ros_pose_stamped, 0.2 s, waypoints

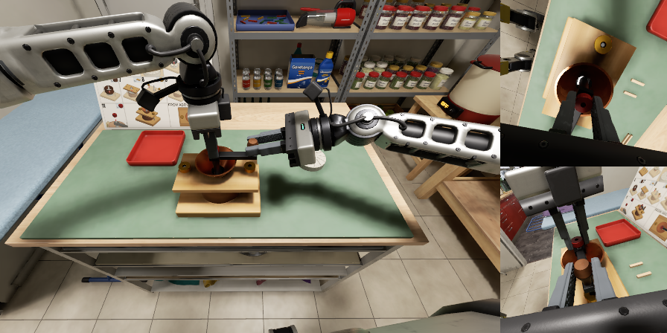R 418 -59 188, 23 92 -32, 97 -24 0, 23. L 430 26 182, 0 0 -100, 100 3 0, 22. Base. Head -8 49. Camera 117 -11 473, 65 -9 -76, -14 -99 0
right_pose: {position: {x: 0.4184, y: -0.0586, z: 0.1884}, orientation: {x: -0.637, y: -0.503, z: -0.460, w: 0.360}}
right_gripper: {position: 0.0229}
left_pose: {position: {x: 0.4298, y: 0.0264, z: 0.1821}, orientation: {x: 0.696, y: 0.718, z: 0.000, w: 0.001}}
left_gripper: {position: 0.0223}
base: {forward: 0.0000, left: 0.0000, turn_left: 0.000}
head: {pan: -0.139, tilt: 0.857}

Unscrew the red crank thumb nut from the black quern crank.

right_pose: {position: {x: 0.4191, y: -0.0596, z: 0.1882}, orientation: {x: -0.637, y: -0.502, z: -0.461, w: 0.359}}
right_gripper: {position: 0.0132}
left_pose: {position: {x: 0.4299, y: 0.0261, z: 0.1819}, orientation: {x: 0.833, y: 0.553, z: 0.000, w: 0.001}}
left_gripper: {position: 0.0323}
base: {forward: -0.0007, left: -0.0001, turn_left: 0.001}
